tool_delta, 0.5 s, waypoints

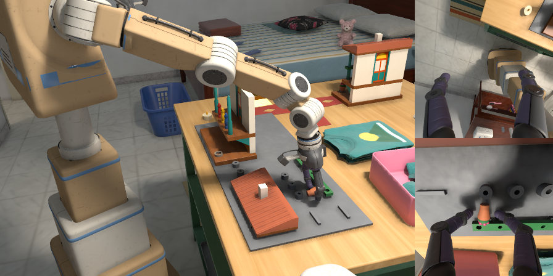R 247 648 870, 13 99 2, -16 0 99, 40, tips 0 -28 146, 0 28 147. L -321 348 1511, 0 100 0, 56 0 -83, 126, tips 0 75 146, 0 -74 147. Base. Camera 1457, -3 47 88, 100 7 0

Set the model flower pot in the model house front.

R500500500500500500484t500509500i500490500 L500499500500500500500 B500500500
